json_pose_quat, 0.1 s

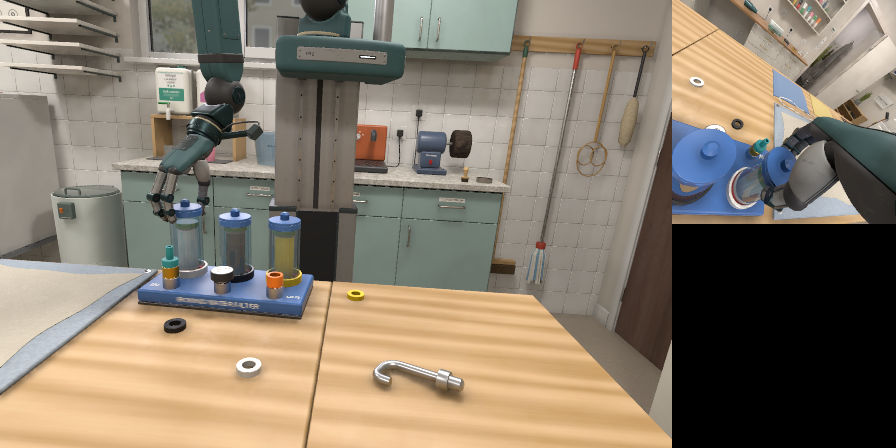R 419 -243 144, 0 0 -100, 81 -58 0, 49, tips 15 15 124, 21 79 125, 4 79 125. Base. Camera 1137 -35 325, -96 9 -26, 8 100 5
{"arm": {"position": [0.419, -0.243, 0.144], "rotation": [0.002, 0.890, 0.456, -0.001], "gripper": 0.049, "thumb": [0.015, 0.015, 0.124], "index": [0.021, 0.079, 0.125], "middle": [0.004, 0.079, 0.125]}, "base": [0.000, 0.000, 0.000]}

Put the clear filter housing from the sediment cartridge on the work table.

{"arm": {"position": [0.419, -0.243, 0.149], "gripper": 0.034, "thumb": [0.016, 0.028, 0.123], "index": [0.021, 0.070, 0.124], "middle": [0.004, 0.075, 0.124]}}
